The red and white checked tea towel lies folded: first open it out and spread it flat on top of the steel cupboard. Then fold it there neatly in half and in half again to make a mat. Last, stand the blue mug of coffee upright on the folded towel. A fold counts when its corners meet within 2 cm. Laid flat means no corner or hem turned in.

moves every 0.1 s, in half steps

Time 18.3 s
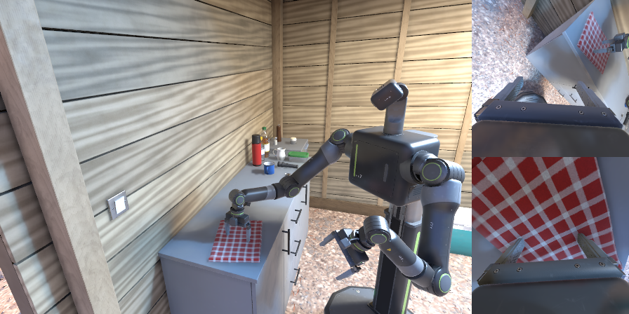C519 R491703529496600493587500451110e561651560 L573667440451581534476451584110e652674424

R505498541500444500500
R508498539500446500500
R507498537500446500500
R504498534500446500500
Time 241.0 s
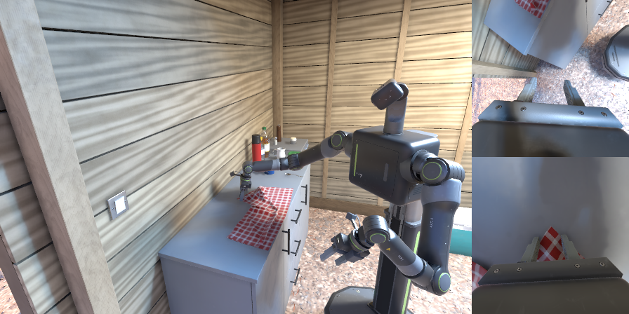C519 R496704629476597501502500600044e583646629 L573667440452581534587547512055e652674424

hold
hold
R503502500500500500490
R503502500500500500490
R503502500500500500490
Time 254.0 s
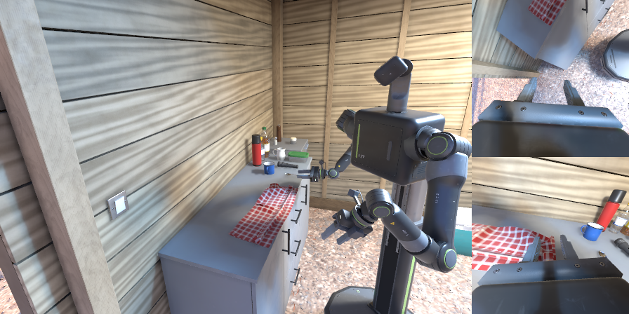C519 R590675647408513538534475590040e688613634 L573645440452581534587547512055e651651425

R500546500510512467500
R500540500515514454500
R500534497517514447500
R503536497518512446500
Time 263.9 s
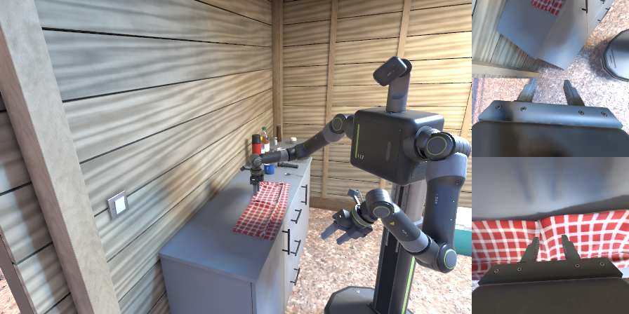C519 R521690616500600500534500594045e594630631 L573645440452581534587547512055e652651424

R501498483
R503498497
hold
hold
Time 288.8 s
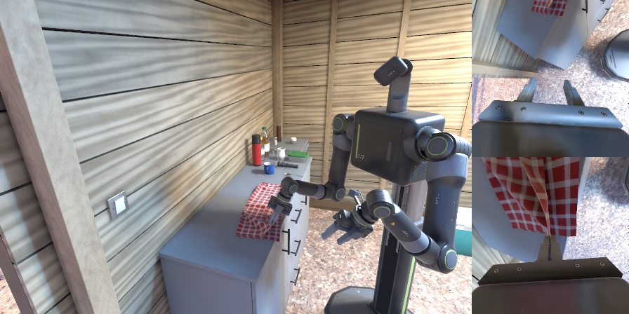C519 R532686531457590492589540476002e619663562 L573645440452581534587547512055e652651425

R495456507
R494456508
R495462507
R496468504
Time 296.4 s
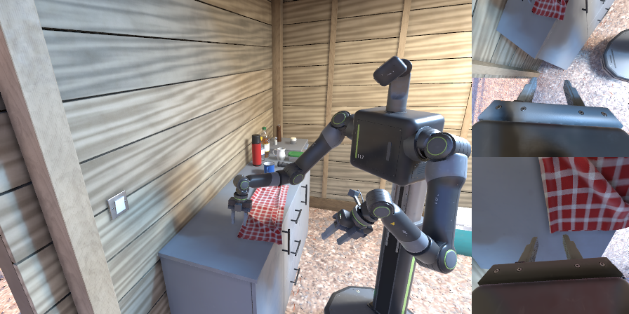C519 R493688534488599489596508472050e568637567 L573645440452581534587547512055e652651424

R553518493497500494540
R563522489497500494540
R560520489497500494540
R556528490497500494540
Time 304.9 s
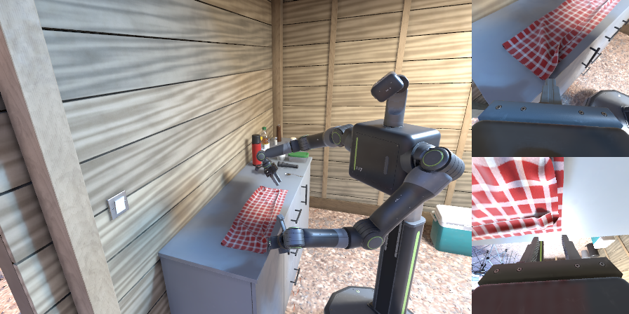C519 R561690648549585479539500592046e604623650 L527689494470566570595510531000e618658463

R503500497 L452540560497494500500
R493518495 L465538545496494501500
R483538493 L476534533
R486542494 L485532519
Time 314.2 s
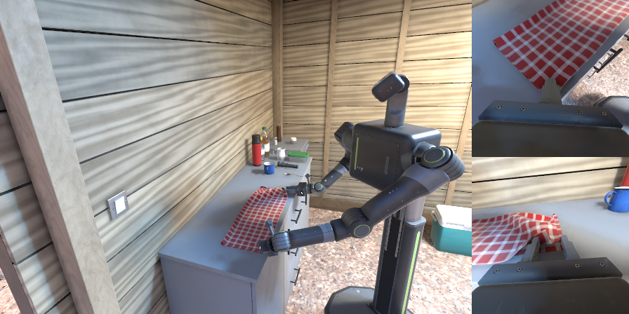C519 R570699644410517539539500592045e674642634 L519702505468566568594511533000e608648468

hold
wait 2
R507498496
R522494488
R533488483499502499500
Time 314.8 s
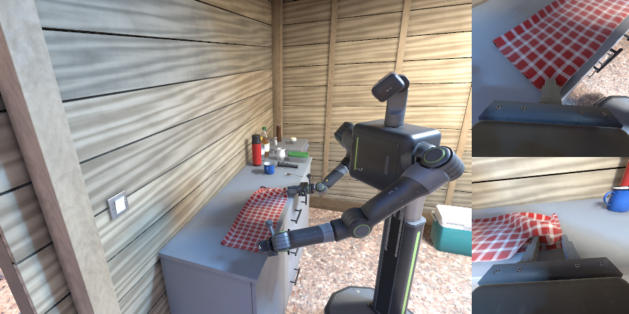C519 R573699643410518539540500592045e676642633 L519702505468566568594511533000e608648468

R536476483500504492500
R529464487501506483500
R516462494501508477500
R506464497501510472500
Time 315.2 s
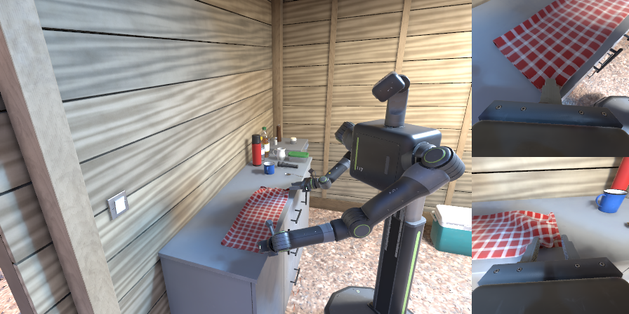C519 R578691641415530544544493589045e681634636 L519702505468566568594511533000e607648468

R503464497502512469500
R503464497500512467500
R501464499502510469500
R501468499503508476500
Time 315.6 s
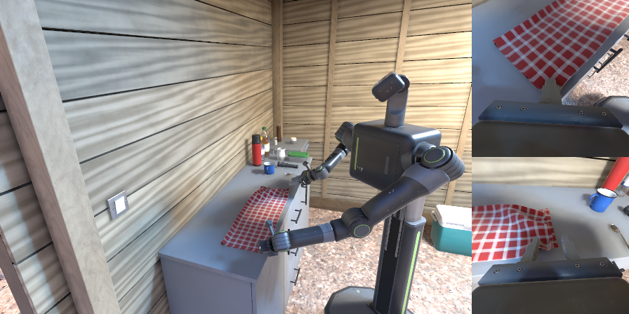C519 R578684640428548550548481586045e672623647 L519702505468566567594511533000e608648468

R503482497501506489500
R503494497500502497500
hold
hold
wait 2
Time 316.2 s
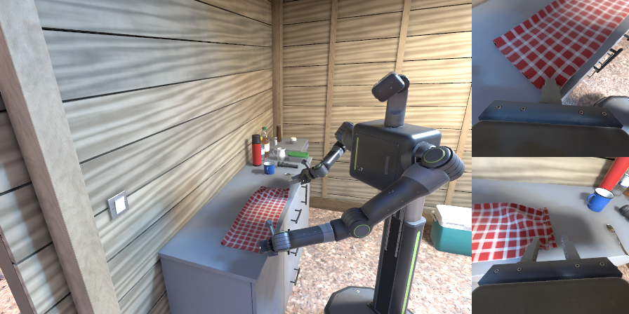C519 R578682640431551552549480585045e668620650 L519702505468566568594511533000e608648468

R500500500
hold
hold
hold
R473502509492504497500
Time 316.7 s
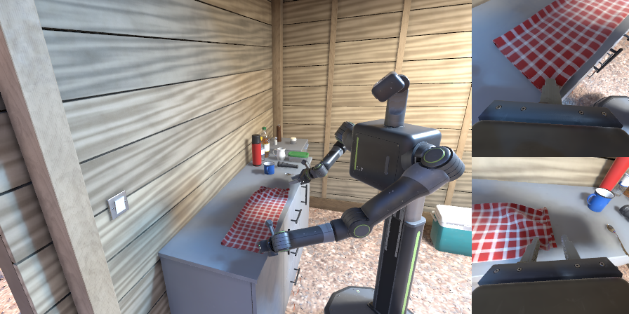C519 R578682640431550552549480585045e668620650 L519702505468566568594511533000e608648468

R445508517481512493500
R438508518466522493500 L501504499
R448506517458530492500
R455504513455536495500
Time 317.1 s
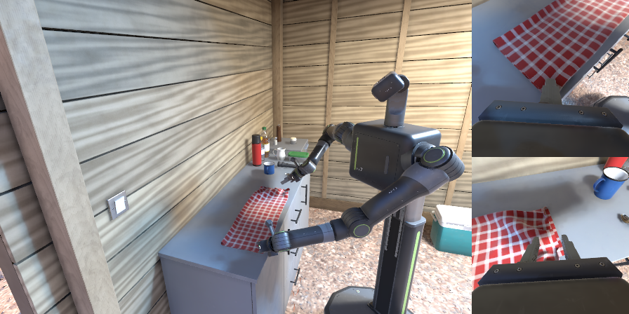C519 R567684644439563549558493581045e642608660 L519702505468567567594511533000e607648468

R460504512456540496500
R463504509458542495500
R464504511461544495500
R464504511465548497500
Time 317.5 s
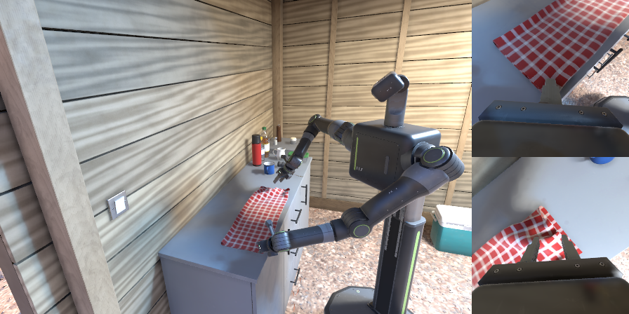C519 R556686647458581540583516553045e622593661 L519702505468566568594511533000e608648468

R464502511466550495500
R464502511468550494500
R464504511471550494500
R464506511474552492500
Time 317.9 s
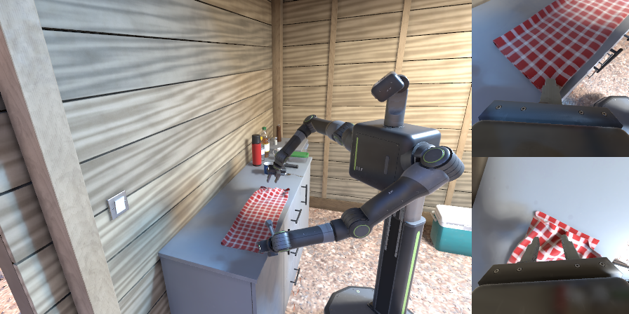C519 R547687650476592532597521513045e615596659 L519702505468566568594511533000e608648468

R461504514476552489500
R458504513478552485500
R455506513480550481500
R454506512487536482500
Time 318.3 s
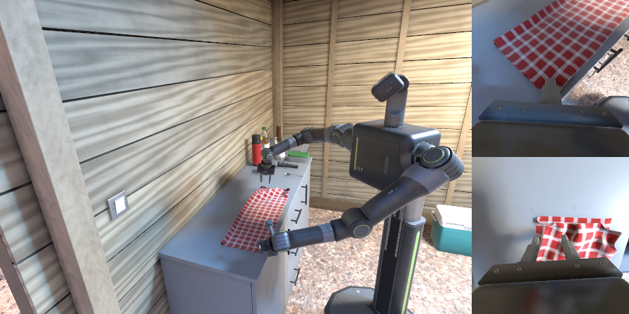C519 R537689654498598520595508470045e608615654 L519702505468566568594511533000e608648468

R460506509491522487500
R478502506496510493500
hold
hold
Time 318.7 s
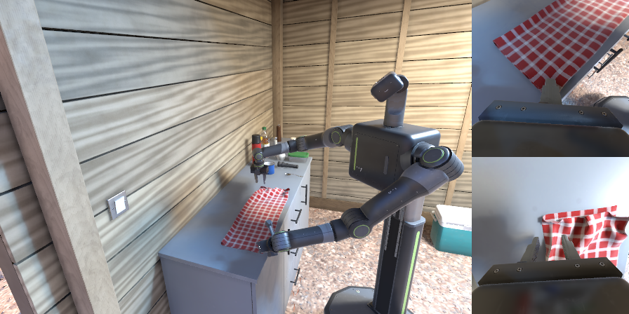C519 R531690655507599515592499460045e600623648 L519702505468566568594511533000e608649468

hold
hold
hold
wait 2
R499518484500500500495
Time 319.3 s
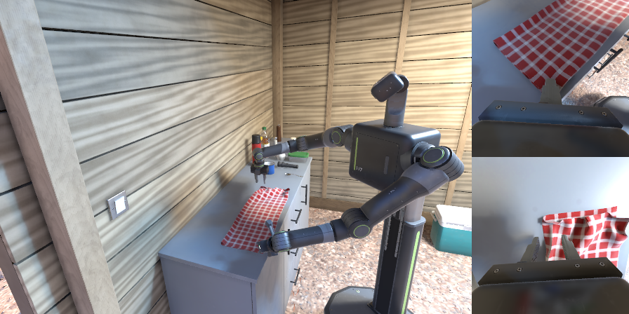C519 R531690655507599516592500461045e600623648 L519702505468566568594511533000e608648468

R494540473
R494546476
R497538484
R500530492
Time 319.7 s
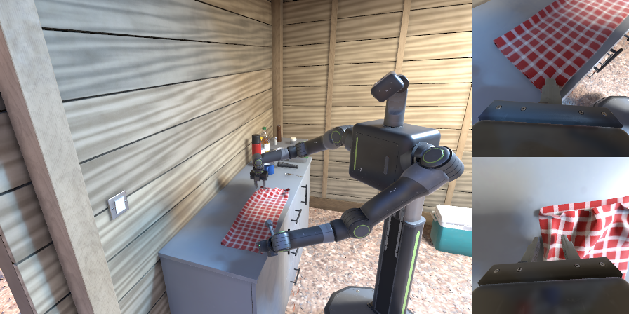C519 R529699651507599516592500460040e598632643 L519702505468566568594511533000e608649468

R503524497
R503512497
R503502497
hold
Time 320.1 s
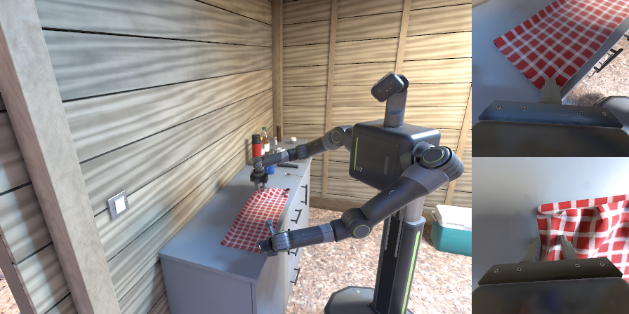C519 R530703650507599516592500461040e598634642 L519702505468566568594511533000e608649468

hold
R503498500500500500460
hold
hold
hold
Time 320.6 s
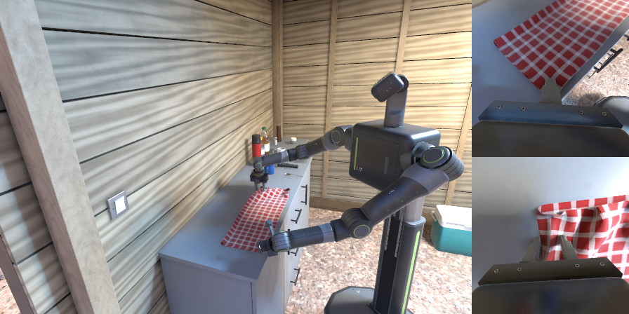C519 R530703650507599516592500461037e598634642 L519702505468566568594511533000e608649468

hold
hold
hold
hold
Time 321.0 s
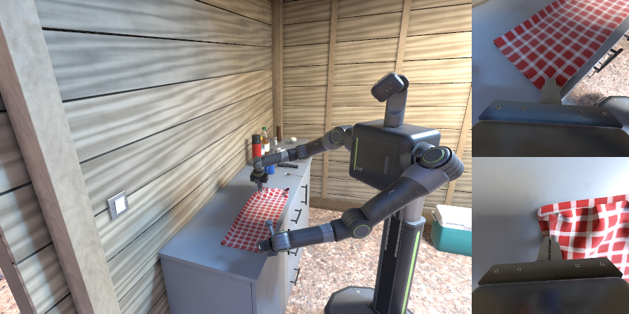C519 R530703650507599516592500461002e598634642 L519702505468566568594511533000e608649468

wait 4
R496490504503500503500
R488484511503498506500
R484486515503496506500
R481490517504496507500
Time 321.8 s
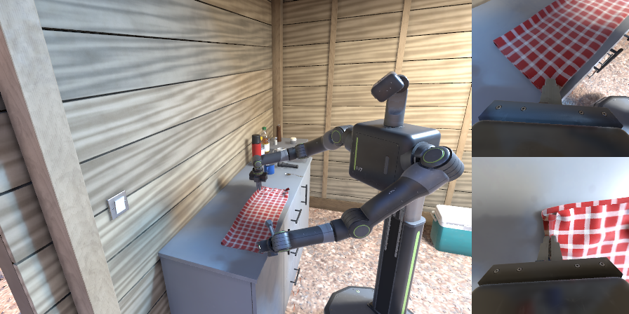C519 R527701653504598517592503462002e597633642 L519702505468566568594511533000e608649468

R481494517505496509500
R484498515504498507500
R485500511503498506500
R487500509501498504500
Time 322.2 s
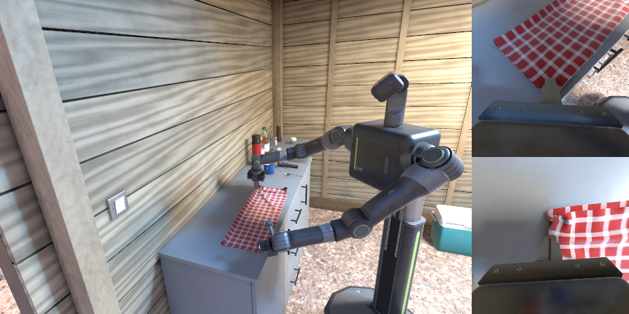C519 R523700656499598520593509464002e596633641 L519702505468566568594511533000e608649468

R494500505
R501498501501500501500
hold
hold
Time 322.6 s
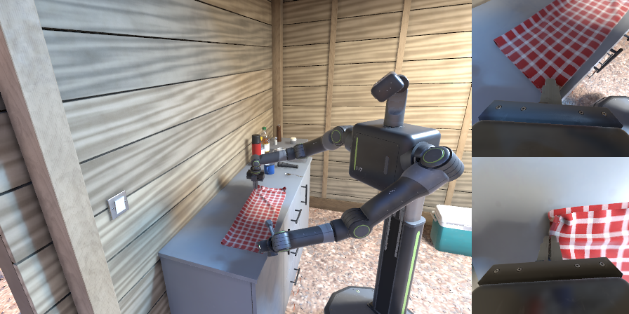C519 R521701657497598520593510465002e595633641 L519702505468566568594511533000e608649468

R501498499500500500528
hold
hold
hold
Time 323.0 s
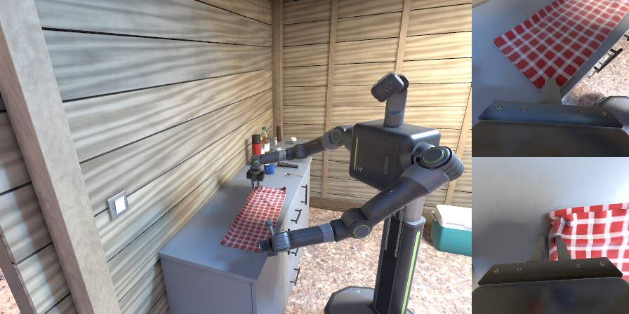C519 R521701657497598520593510465022e595633641 L519702505468566568594511533000e608649468

hold
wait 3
R504494499
R504478499
R510458499
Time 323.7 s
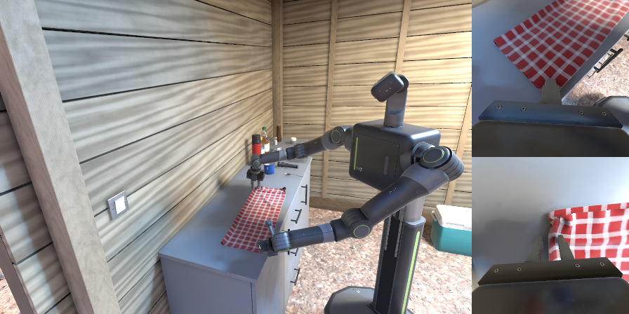C519 R522699657497598520593510465030e596632642 L519702505468566568594511533000e608649468

R529450496499502496500
R546454491496504493500
R559462490495504491500
R566472489495504491500
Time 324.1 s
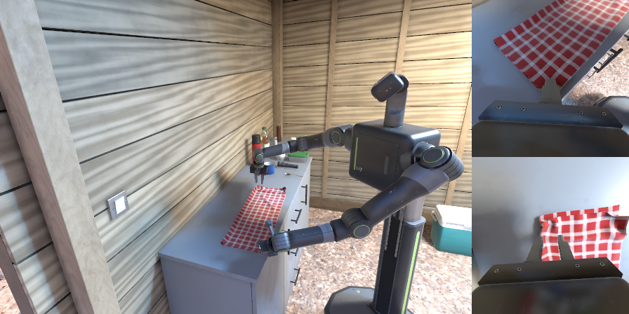C519 R530689655502598518593505463030e601622650 L519702505468566568594511533000e608649468

R561478490496504493500
R549484491497504494500
R527490494
R510496496499500499500
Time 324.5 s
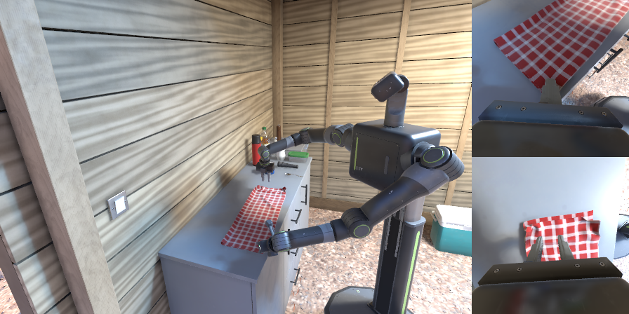C519 R540686654507598516592501460030e607612654 L519702505468566568594511533000e608648468

hold
R503498500
R506498497499500501484
R524504479491500505500
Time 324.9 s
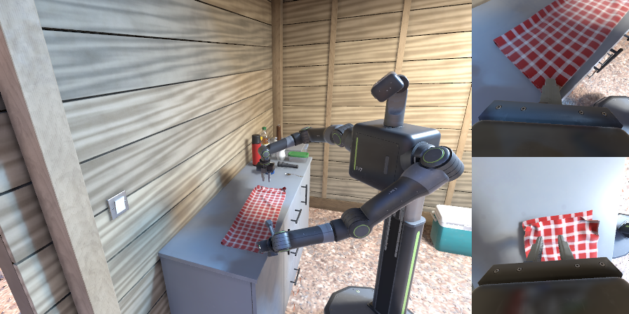C519 R541687653506599515592500461030e607611655 L519702505468566568594511533000e608648468

R543512458481500509500
R555516448473500511500
R560518444470500511500
R558520445471500513500
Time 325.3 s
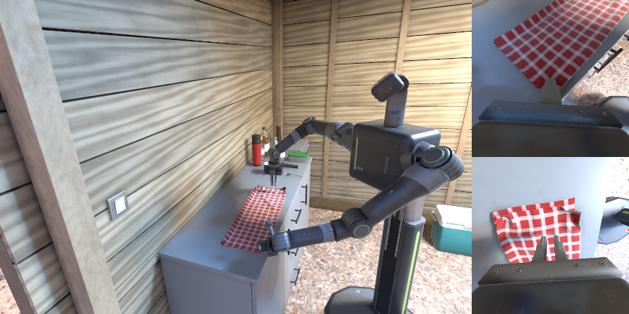C519 R553691642498600495592500461014e613597659 L519702505468566568594511533000e608648468

R554522449473500511500
R543526464477500510500
R531532480481500509500
R520534493486500505500
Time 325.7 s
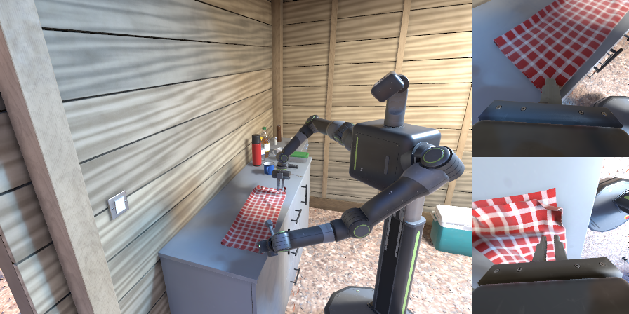C519 R561698635491597479592500460014e619595660 L519702505468566568594511533000e608648468

R511532501491500502500
R507526502496500501500
R505518506
R506508513
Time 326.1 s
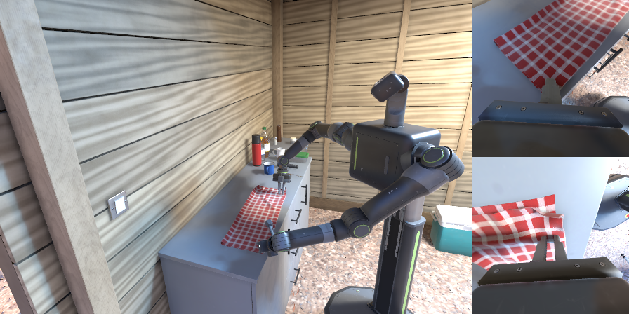C519 R562703636490597476592500461014e624605660 L519702505468566568594511533000e608648468

R513502520
R518500529
R518500535
R519500536
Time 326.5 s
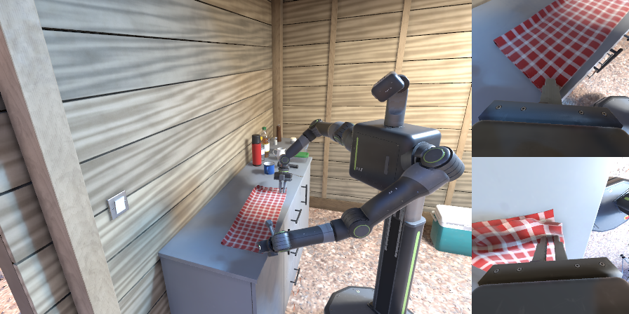C519 R565703643490596476592500461014e625602660 L519702505468566568594511533000e608648468

R519500536
R519498536
R519500536
R518500535
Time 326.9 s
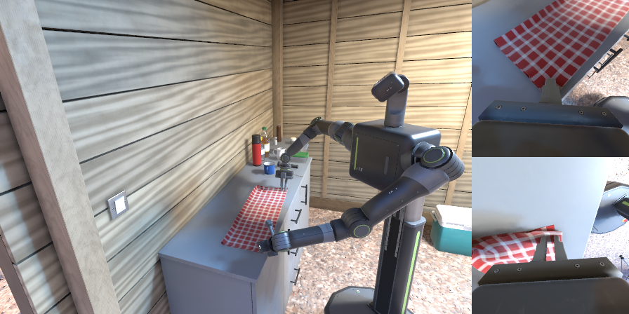C519 R568703650490596476592500461014e626599661 L519702505468566568594511533000e608648468

R518496535
R510480529
R499462520506500497500
R490454509516498488500
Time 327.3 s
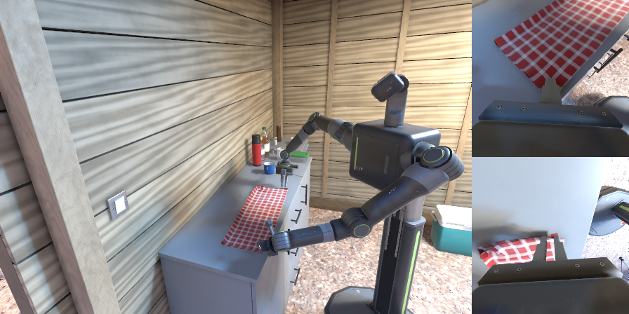C519 R569700656491597477592500460014e623591661 L519702505468566568594511533000e608648468

R481452503522498483500
R468448497519500485500
R459444494513500491500
R462452494506500500500
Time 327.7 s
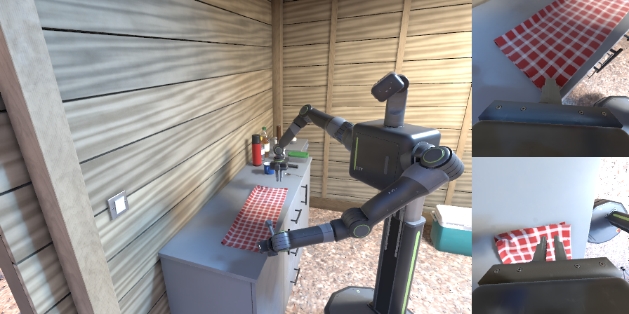C519 R561688655501600491592496461014e608578656 L519702505468566568594511533000e608648468

R480472496503500506500e435446464
Re467476481
R504494499
R504494499500500500500e501504501
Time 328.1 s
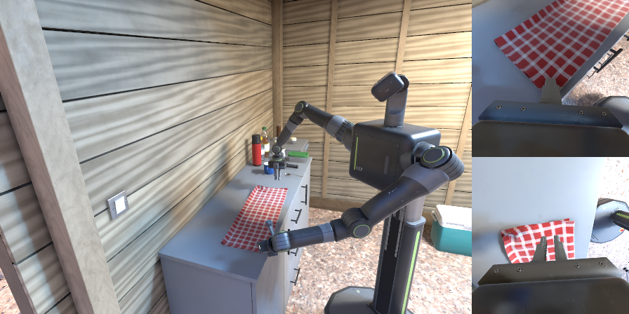C519 R559686655499600492592498461014e600571652 L519702505468566568594511533000e608648468

R504494499e499502499
hold
R506492497500500500540
R495490480500500500540e525520515 L506490495
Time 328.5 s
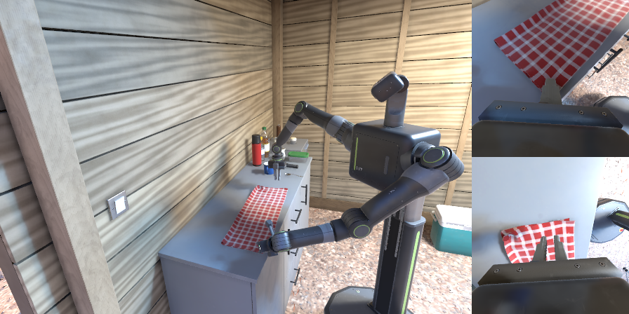C519 R558686655499600492592498461014e600571652 L519702505468566568594511533000e608649468

R478488455499500501540 L508470490
R465486437499500501540 L511452485
R455482417499500501527 L520440471499500499500
R443482401498500504500 L528434453499502496500
